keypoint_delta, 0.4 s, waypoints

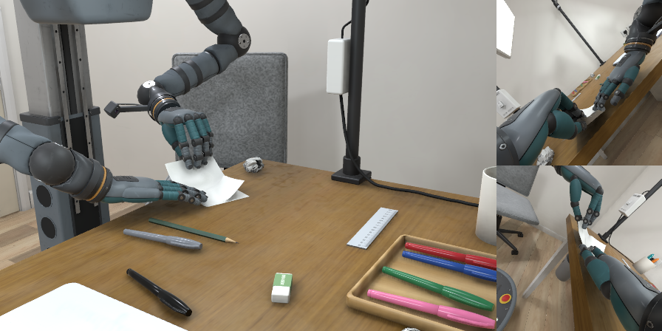R -173 385 844, 24 96 16, 78 -29 56, 29, tips 55 104 74, 27 143 96, 5 153 102, -18 145 98, -40 123 85. L -115 300 969, 33 82 -46, -44 57 70, 0, tips 15 -39 125, 22 -50 126, 4 -49 126, -13 -47 122, -28 -49 109. Camera 1085, 0 30 95, 100 2 0

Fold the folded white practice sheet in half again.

R500505502504497505482508490t501500501i500499501m500487512r500500500l500501501 L519477473473522540475530536t501485495i499509497m500504497r500500500l500500500
